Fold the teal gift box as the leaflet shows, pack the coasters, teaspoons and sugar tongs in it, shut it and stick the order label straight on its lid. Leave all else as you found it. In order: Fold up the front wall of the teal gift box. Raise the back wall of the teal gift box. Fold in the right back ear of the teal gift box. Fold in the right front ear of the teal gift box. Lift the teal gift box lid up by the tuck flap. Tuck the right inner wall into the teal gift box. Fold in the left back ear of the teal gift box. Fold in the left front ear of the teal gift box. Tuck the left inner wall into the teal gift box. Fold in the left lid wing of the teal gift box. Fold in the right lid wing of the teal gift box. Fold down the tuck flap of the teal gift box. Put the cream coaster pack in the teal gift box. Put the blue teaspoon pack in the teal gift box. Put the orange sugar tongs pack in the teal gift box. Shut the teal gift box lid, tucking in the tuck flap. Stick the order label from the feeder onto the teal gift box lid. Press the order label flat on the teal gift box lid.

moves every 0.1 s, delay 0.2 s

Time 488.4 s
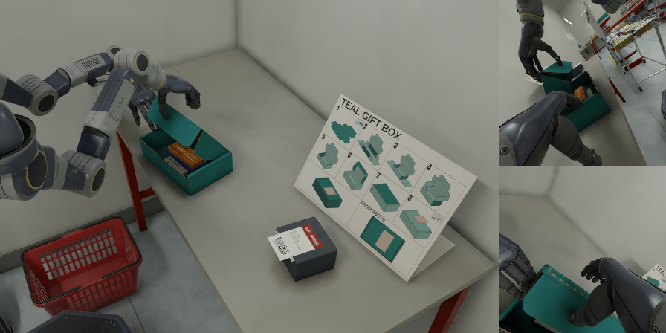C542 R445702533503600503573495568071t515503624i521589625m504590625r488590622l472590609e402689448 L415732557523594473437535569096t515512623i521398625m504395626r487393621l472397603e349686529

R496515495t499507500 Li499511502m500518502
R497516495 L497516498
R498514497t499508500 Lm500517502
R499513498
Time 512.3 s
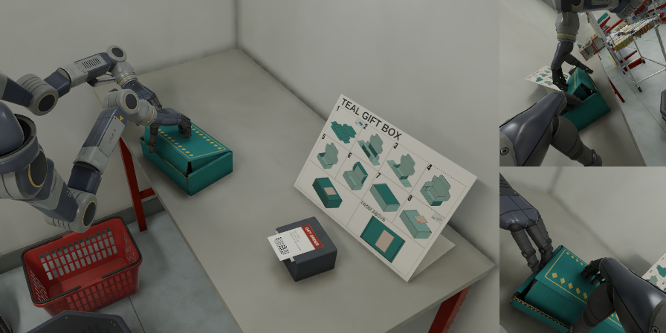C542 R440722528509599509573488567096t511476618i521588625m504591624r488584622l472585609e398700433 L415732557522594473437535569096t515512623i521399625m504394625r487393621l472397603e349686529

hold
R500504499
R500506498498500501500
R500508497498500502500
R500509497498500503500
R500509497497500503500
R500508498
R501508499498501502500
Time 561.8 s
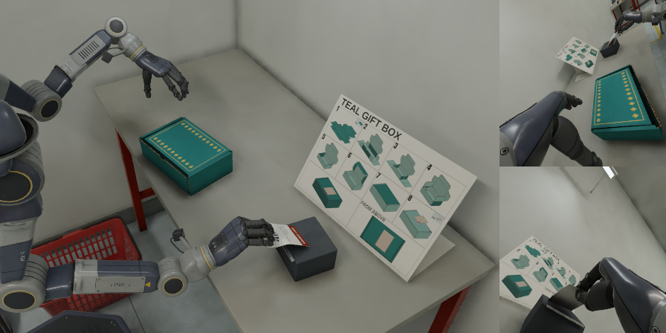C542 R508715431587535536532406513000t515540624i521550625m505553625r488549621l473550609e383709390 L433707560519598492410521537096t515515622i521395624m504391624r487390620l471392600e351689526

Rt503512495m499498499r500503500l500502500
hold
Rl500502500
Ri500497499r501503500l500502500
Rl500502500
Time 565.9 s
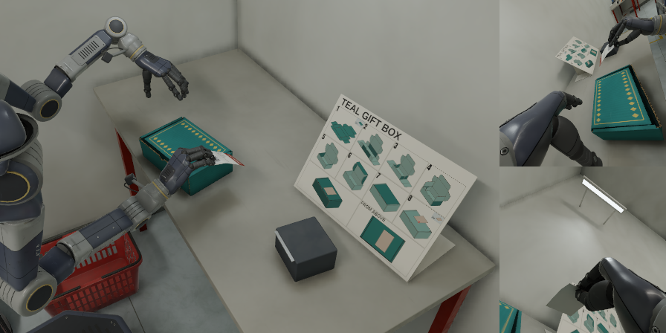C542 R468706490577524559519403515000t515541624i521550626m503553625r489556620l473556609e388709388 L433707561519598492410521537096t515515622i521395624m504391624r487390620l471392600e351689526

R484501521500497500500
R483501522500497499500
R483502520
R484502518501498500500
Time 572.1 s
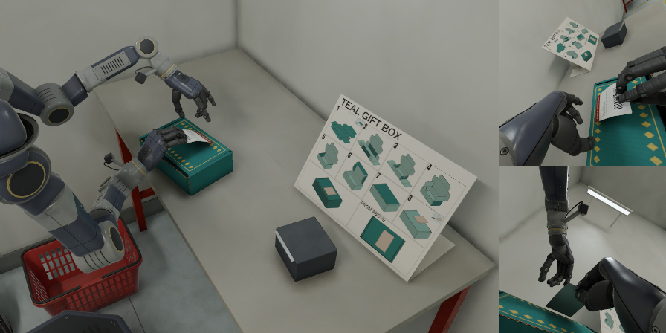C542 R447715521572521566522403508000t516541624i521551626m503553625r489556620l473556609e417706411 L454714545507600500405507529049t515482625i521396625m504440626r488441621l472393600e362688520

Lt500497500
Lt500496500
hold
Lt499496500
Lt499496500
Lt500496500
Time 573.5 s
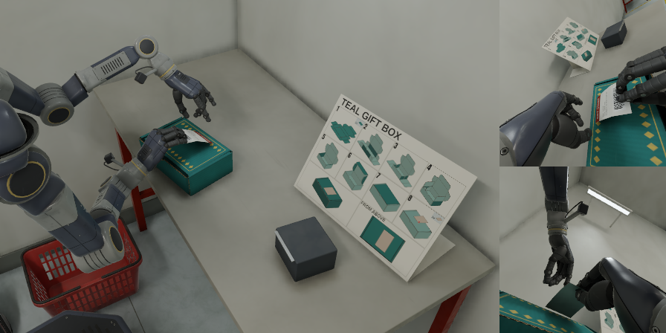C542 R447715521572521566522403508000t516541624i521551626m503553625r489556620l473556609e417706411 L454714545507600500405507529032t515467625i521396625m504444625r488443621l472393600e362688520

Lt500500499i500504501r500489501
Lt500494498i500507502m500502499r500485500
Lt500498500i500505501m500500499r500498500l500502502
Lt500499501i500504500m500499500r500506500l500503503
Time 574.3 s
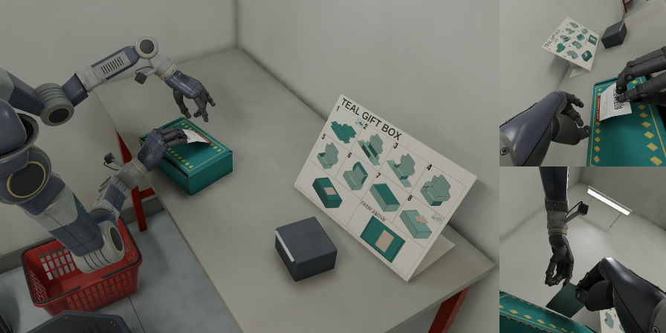C542 R447715521572521566522403508000t516541624i521551626m503553625r489556620l473556609e417706411 L454714545507600500405507529024t515463625i521404626m504443626r488439622l472397603e362688520

Li500505500l500503502
hold
Li501504500l500499500
Li501504500l500501501
Li500505500l501503502
Li500504500l501504502
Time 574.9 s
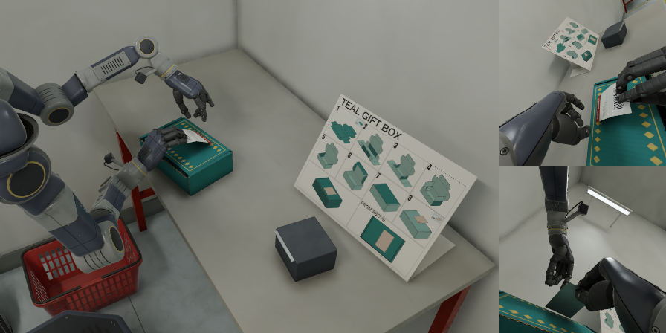C542 R447715521572521566522403508000t516541624i521551626m503553625r489556620l473556609e417706411 L454714545507600500405507529020t515462625i521411626m504444626r488443622l472399604e362688520

Li500505500l500504502
Li500505500l500505502
Li500505500
Li500505500
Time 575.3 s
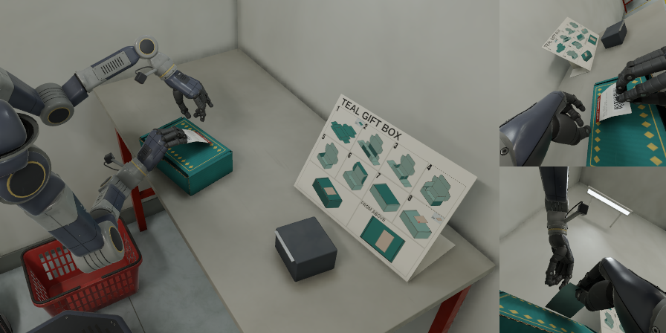C542 R447715521572521566522403508000t516541624i521551626m503553625r489556620l473556609e417706411 L454714545507600500405507529017t515462625i521417625m504444626r488444622l472404607e362688520

Li500505500l500507501
Li500505500l500508501
Li500505500l500508501
Li500505500l500506500
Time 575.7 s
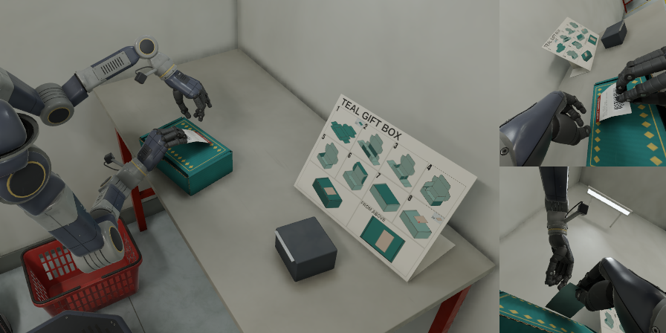C542 R447715521572521566522403508000t516541624i521551626m503553625r489556620l473556609e417706411 L454714545507600500405507529014t515462625i521423626m504444626r488444622l472412609e362688520

Li500505500l500506500
Li500505500l500505500
Li500505500l500506500
Li500506500l500506500
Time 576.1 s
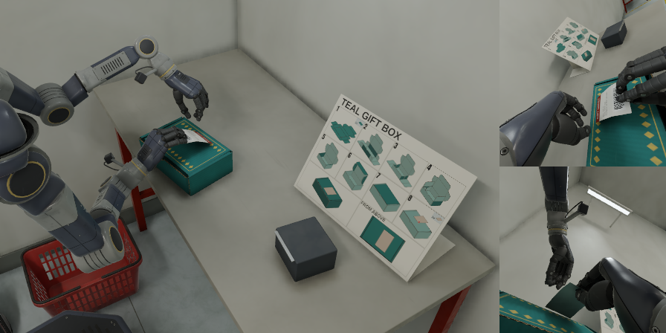C542 R447715521572521566522403508000t516541624i521551626m503553625r489556620l473556609e417706411 L454714545507600500405507529011t515462625i521429626m504444626r488444622l472420609e362688520

Li500506500l500505500
Li500506500l500505500
R500500499 Li500506500l500505500
R499501499 Li500506500l500505500
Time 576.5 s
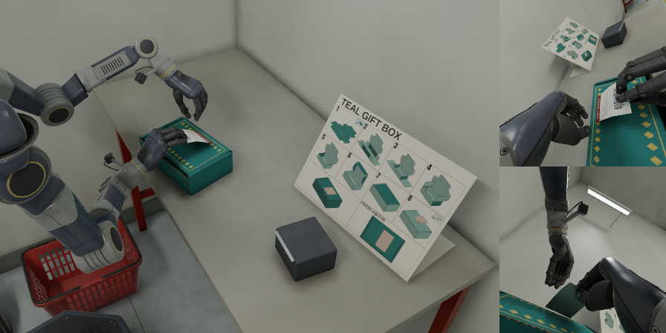C542 R447715521572521566522403508000t516541624i521551626m503553625r489556620l473556609e417706411 L454714545507600500405507529007t515462625i521436626m504444626r488444622l472427609e362688520

R499501499500501500500 Ll501511500
R499502499499501500500 Li500503500l501510500
R499502499 Ll500507500
R498503498499500500500
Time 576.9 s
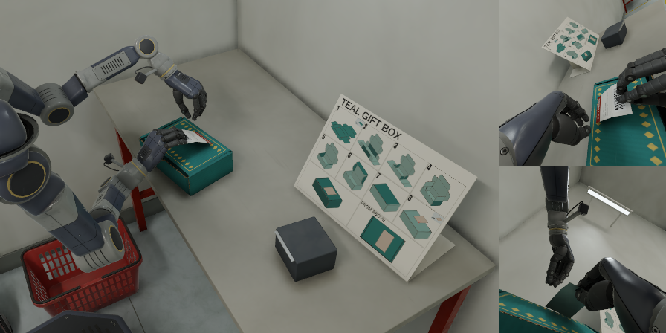C542 R447716521572522566522403508000t516541624i521551626m503553625r489556620l473556609e417706412 L454714545507600500405507529004t515462625i521443626m504444626r488444622l473438609e362688520

R498503498498500501500 Ll500501500
R498503498
R498503497499500502500
R497503497498500502500
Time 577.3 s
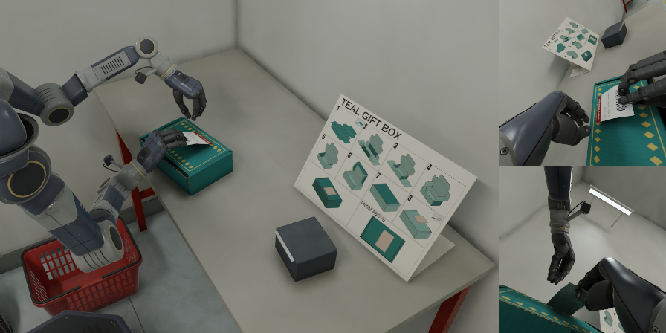C542 R446717521572524565523403510000t516541624i521551626m503553625r489556620l473556609e416707411 L454714545507600500405507529004t515462625i521444626m504444626r488444622l472441609e362688520

R498503497498500502500
R498503498498500502500
R498503498497500503500
R498503498497500503500
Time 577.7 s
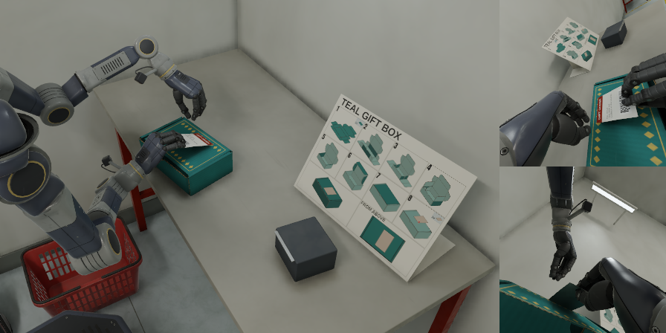C542 R446719520571528564526404513000t516541624i521551626m503553625r489556620l473556609e415707410 L454714545507600500405507529004t515462625i521444626m504444626r488444622l472441609e362688520

R499503498497500503500
R499503499497500504500
R500504498497500504500
R499503499496500504500
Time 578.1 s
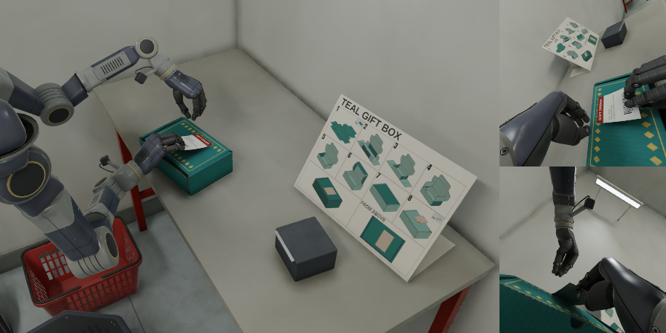C542 R445721519570535563531407518000t516541624i521551626m503553625r489556620l473556609e414708408 L454714545507600500405507529004t515462625i521444626m504444626r488444622l472441609e362688520

R499503499496500504500
R499503499497500503500
R500502498498500502500
R500501499499500502500
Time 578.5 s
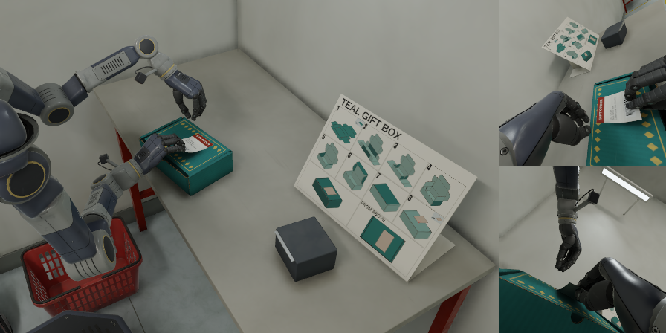C542 R445723519567542561536410523000t516541624i521551626m503553625r489556620l473556609e413708406 L454714545507600500405507529004t515462625i521444626m504444626r488444622l472441609e362688520

R500500499
hold
hold
L500499498
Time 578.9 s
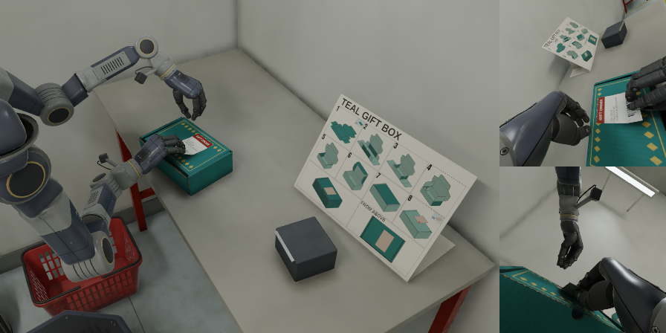C542 R445724519567544560538411524000t516541624i521551626m503553625r489556620l473556609e413708406 L454714545507600500405507529004t515462625i521444626m504444626r488444622l472441609e362688520

L500500497
L501501496
L502502495
L504504493
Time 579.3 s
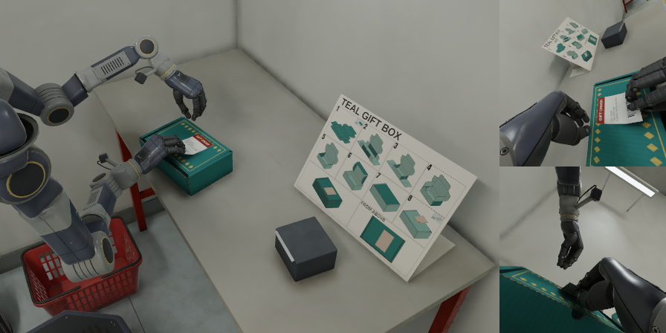C542 R445724519567544560538410524000t516541624i521551626m503553625r489556620l473556609e413708406 L454714544507600500405507529004t515462625i521444626m504444626r488444622l472441609e362689520

L505505490
L506506488
L508507487
L508509487
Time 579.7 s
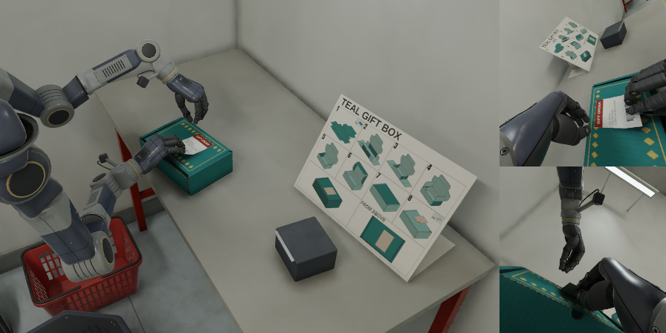C542 R445724519567544560538410524000t516541624i521551626m503553625r489556620l473556609e413708406 L456716541507600500405507529004t515462625i521444626m504444626r488444622l472441609e363689519

L507509488
L506508489
L505507491
L503507492
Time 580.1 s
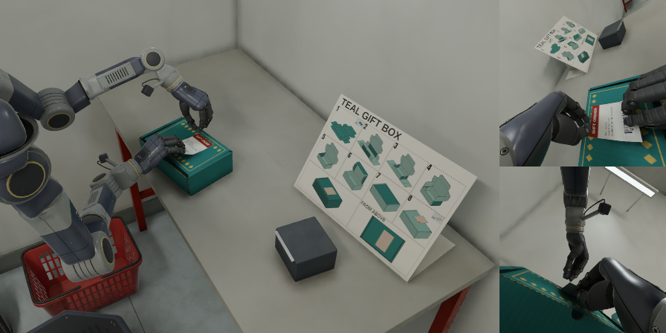C542 R445724519567544560538410524000t516541624i521551626m503553625r489556620l473556609e413708406 L460720536507600500405507529004t515462625i521444626m504444626r488444622l472441609e364690516

L502507493
L501506495
L500505497
L499503498
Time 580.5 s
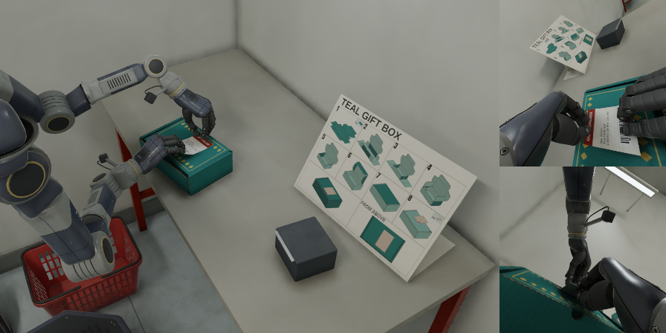C542 R445724519567544560538410524000t516541624i521551626m503553625r489556620l473556609e413708406 L461723533507600500405507529004t515462625i521444626m504444626r488444622l472441609e364691515

L499502498
L499501498
hold
hold
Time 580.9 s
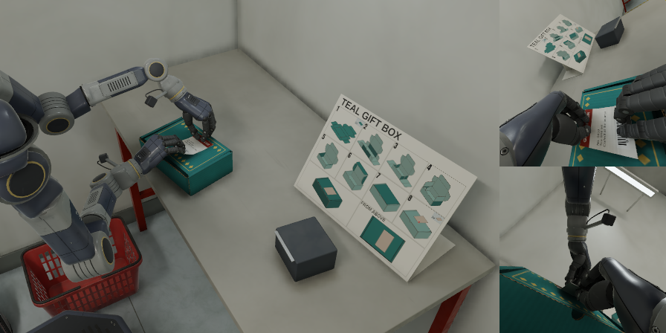C542 R445724519567544560538410524000t516541624i521551626m503553625r489556620l473556609e413708406 L461725533507600500405507529004t515462625i521444626m504444626r488444622l472441609e364692514

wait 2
L500500499
L500501499
L500502499
L500502499
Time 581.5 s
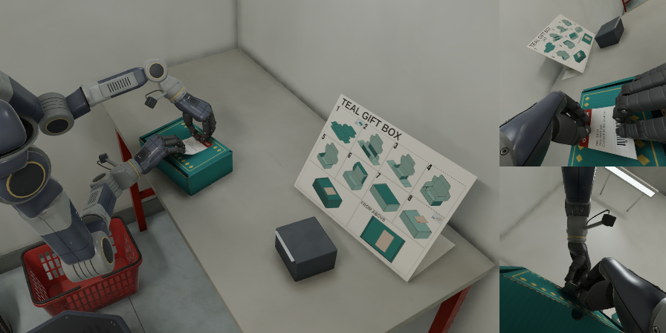C542 R445724519567544560538410524000t516541624i521551626m503553625r489556620l473556609e413708406 L461726533507600500405507529004t515462625i521444626m504444626r488444622l472441609e364692514

R499500499 L499503499
hold
Lt499500500
Lt499501500
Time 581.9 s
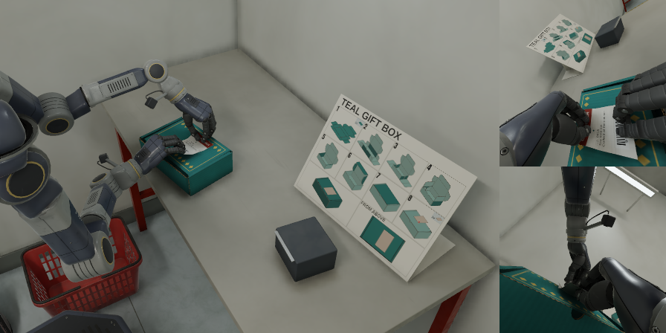C542 R445724519567544560538410524000t516541624i521551626m503554625r489556620l473556609e413708406 L461726533508600500405507529003t516462624i521444626m504444626r488444622l472441609e364692514

hold
hold
hold
hold
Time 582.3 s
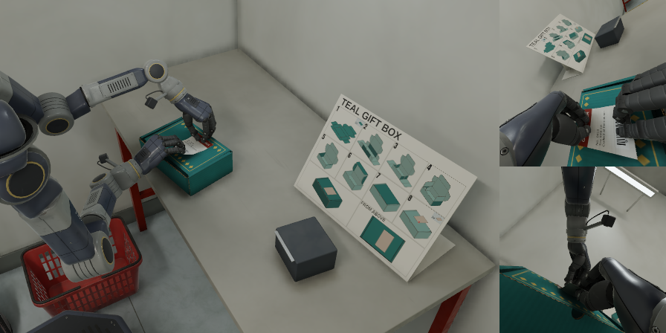C542 R445724519567544560538410524000t516541624i521551626m503554625r489556620l473556609e413708406 L461726533508600500405507529004t515462624i521444626m504444626r488444622l472441609e364692514

Rt501506498i500498499m500499499r500501500l500502500
R500499499t501500500i500501500m500499500r500501500l501500500
R500498499t500498500i500502500m500502500r500502500l500501500
Rt500497500i500505501m500503500r500503500l500502500 Lt498501500
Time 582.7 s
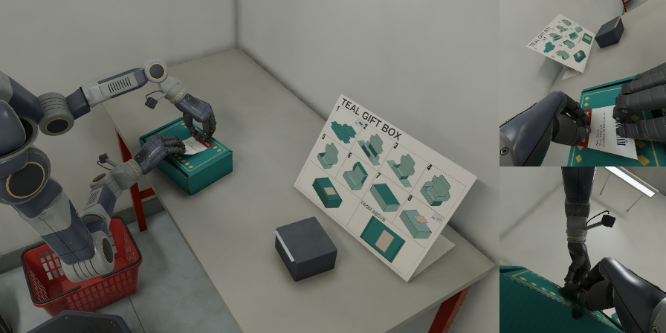C542 R445724519567544560538410524000t516540624i521551626m503554625r489557620l473557609e413708406 L461726533508600500405507529004t515462624i521444626m504444626r488444622l472441609e364692514

Rt500497500m500505500r500504500l500504500
Rt500492500i500516501m500508500r500506500l500507500
Rt500491500i500512500m500506500r499506501l500506500
Rt500491500i500511500r499502501
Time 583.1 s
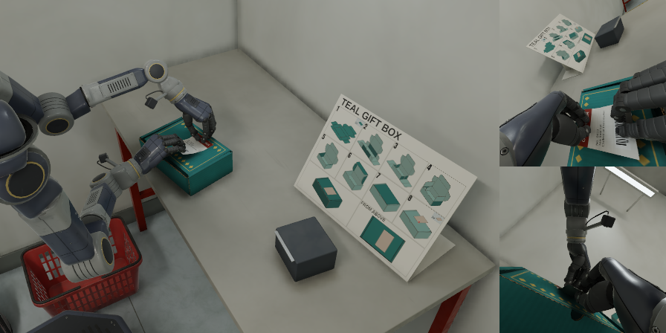C542 R445723519567544560538410524006t515536624i521555627m503559625r489561620l473561609e412708406 L461726532507600500405507529004t515462624i521444626m504444626r488444622l472441609e364692514

Rt499494500i500502499
Rt499496500i500499499
Rm501500500
hold
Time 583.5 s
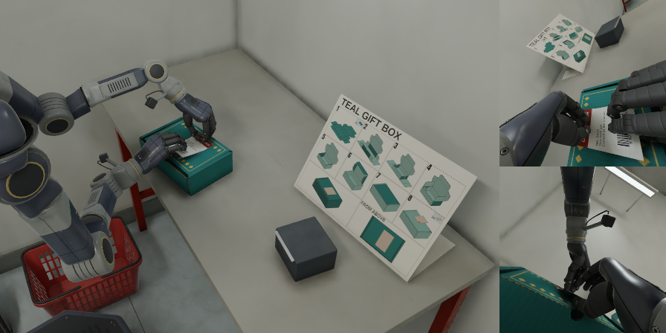C542 R445723519567544560538410524020t515528624i521562625m504562625r488563621l473565609e413708406 L461726532507600500405507529004t515463624i521444626m504444626r488444622l472441609e364692514

R499499499
Rt500498500
R499499499 Lt498501501
Rt500500501
hold
Rt500501501
hold
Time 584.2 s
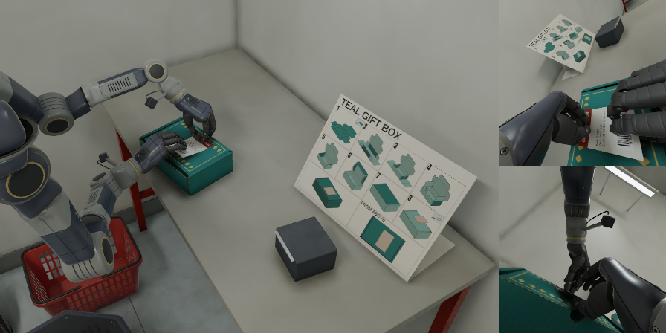C542 R445723519567544560538410524020t515527625i521562625m504562625r488563621l473565609e412708406 L461726532508600500405507529003t515462625i521444626m504444626r488444622l472441609e364692514

R500499500t500502500 Lt499502500
hold
hold
hold
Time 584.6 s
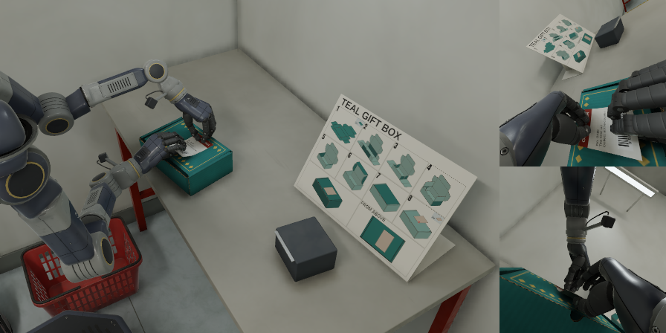C542 R445723519567544560538410524019t514529625i521562625m504562625r488563621l473565609e412708406 L461726532508600500405507529004t515462625i521444626m504444626r488444622l472441609e364692514

R500500500
Rt501501499
hold
hold
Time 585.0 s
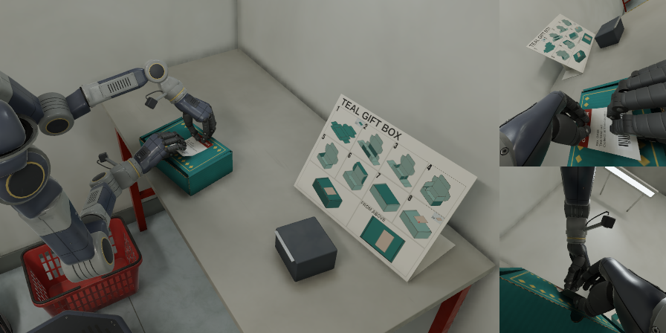C542 R445723519567544560538410524018t514529625i521562625m504562625r488563621l473565609e413708406 L461726532508600500405507529004t515463624i521444626m504444626r488444622l472441609e364692514

hold
hold
R497498498
R496497497
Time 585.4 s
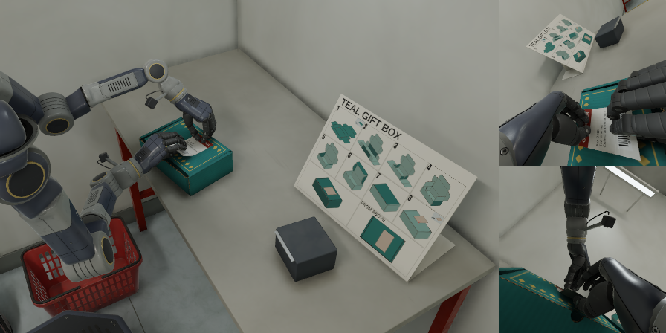C542 R445723519567544560538410524018t515530624i521562625m504562625r488563621l473565609e413708406 L461726532508600500405507529004t515463624i521444626m504444626r488444622l472441609e364692514

R495497496t501501500
R500500500t501502500 L499502499t498502500
hold
hold
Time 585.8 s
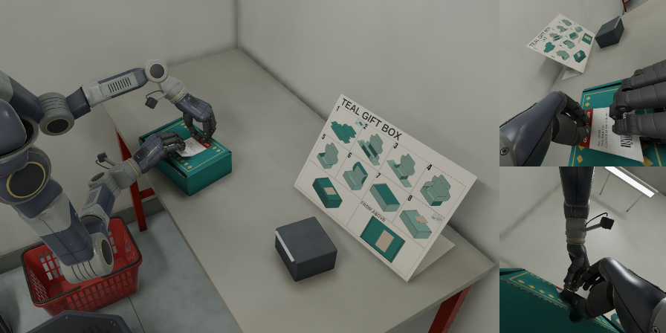C542 R444723519567544560538410524018t515530624i521562625m504562625r488563621l473565609e412708406 L461726532507600500405507529004t515463624i521444626m504444626r488444622l472441609e364692514

hold
hold
hold
Rt500501500
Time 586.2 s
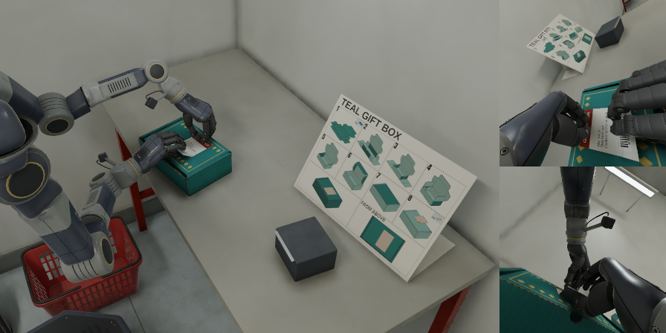C542 R445723519567544560538410524017t516531624i521562625m504562625r488563621l473565609e412708406 L461726532507600500405507529004t515463624i521444626m504444626r488444622l472441609e364692514

Rt499501500 L499504499
Lt499501501
hold
L499505499
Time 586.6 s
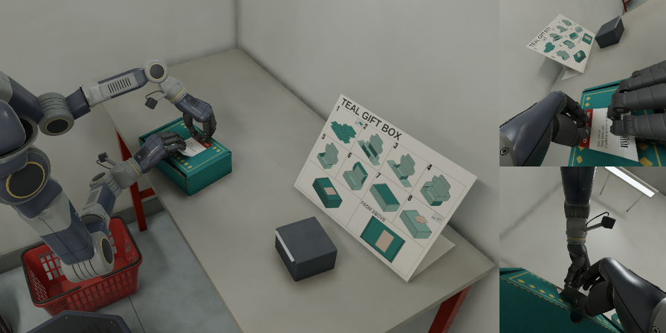C542 R445723519567544560538410524016t515531624i521562625m504562625r488563621l473565609e412708406 L461726532508600500405507529004t514463624i521444626m504444626r488444622l472441609e364692514

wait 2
Lt500501500
L498506498
hold
L498505498
hold
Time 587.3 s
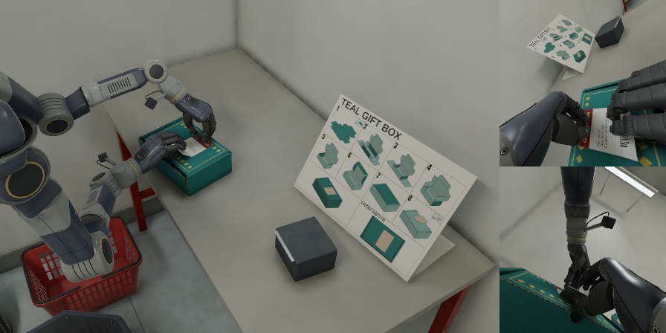C542 R445723519567544560538410524016t515532624i521562625m504562625r488563621l473565609e412708406 L461726532508600500405507529003t514462624i521444626m504444626r488444622l472441609e364692514

L498505497
hold
L497505497t502502501
L497506496
L497506496t503503501
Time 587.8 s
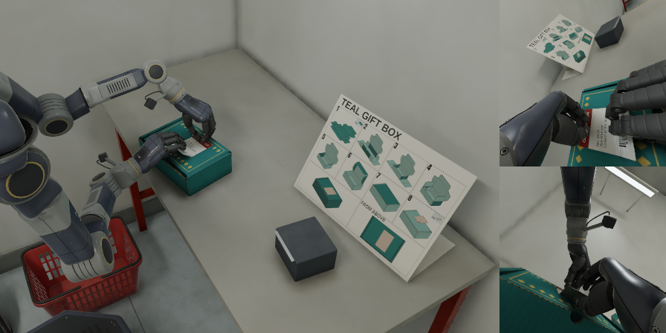C542 R445723519567544560538410524016t515532624i521562625m504562625r488563621l473565609e412708406 L461726532508600501405507529003t513461624i521444626m504444626r488444622l472441609e364693514

L497506495
L497506495t504504501
L496506494t505504501
Lt506504501
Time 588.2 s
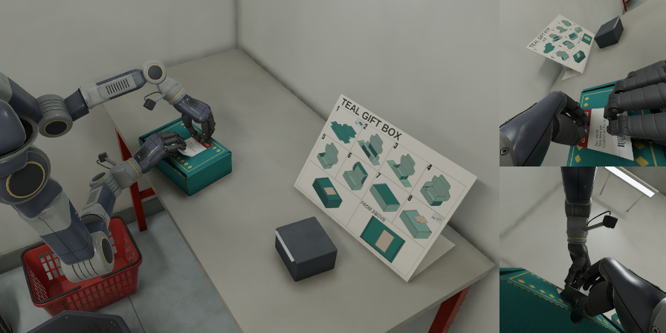C542 R445723519567544560538410524016t515532624i521562625m504562625r488563621l473565609e412708406 L461726531508600501405508529002t512461624i521444626m504444626r488444622l472441609e363693513

L496506495t506505502
L496506495t506505502
L496506495t506506502
L496506495
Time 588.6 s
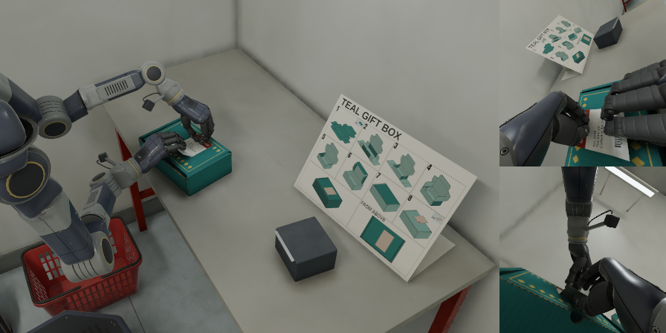C542 R445723519567544560538410524016t515532624i521562625m504562625r488563621l473565609e412708406 L460726530508600501405508529002t514461624i521444626m504444626r488444622l472441609e362694513

L496506495t506507502
L496507495t506507502
L496507495
L496507495
